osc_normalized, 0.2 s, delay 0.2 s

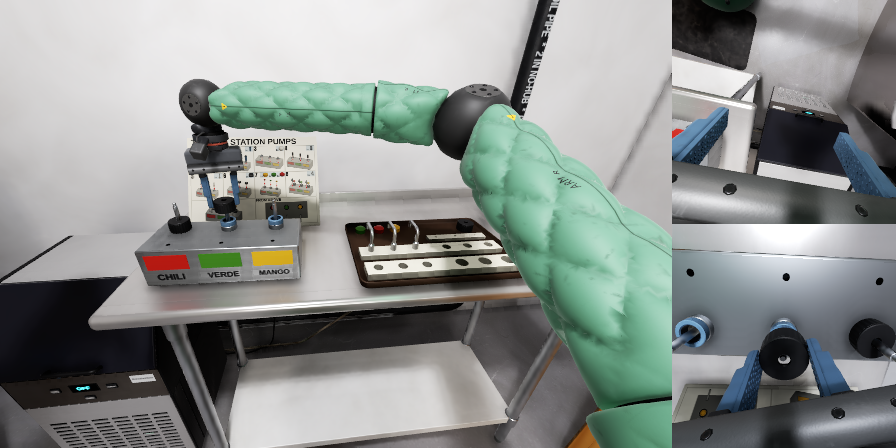R 753 199 1105, 0 0 -100, -25 97 0, 46. L 485 515 1201, 0 0 -100, 0 100 0, 110. Base. Head -6 27. Camera 151 -3 1344, 88 -10 -46, -10 -99 1

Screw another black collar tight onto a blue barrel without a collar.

[0.002, 0.002, -0.056, 0.000, 0.000, 0.000, 0.33, 0.000, 0.000, 0.000, 0.000, 0.000, 0.000, -1.00, 0.000, 0.000, 0.000, 0.000, 0.000]
